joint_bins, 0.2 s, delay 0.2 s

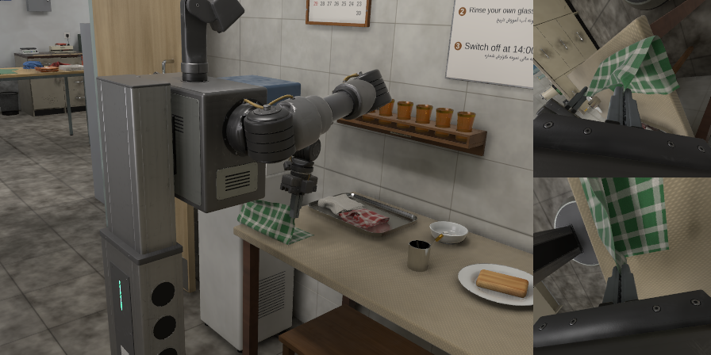R joints 100 -3 -117 103 -58 13 106, 397 1 92, -16 0 -99, 99 -1 -16, 2. L joints 87 62 -121 120 -24 14 -81, 395 211 96, -3 -74 -67, 70 47 -55, 2. Torso joints 700. Base. Camera -636 -1086 689, 61 73 -31, 77 -64 2

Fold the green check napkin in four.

124 126 124 110 128 141 114 1 120 124 131 116 132 135 150 3 128 128 128 128
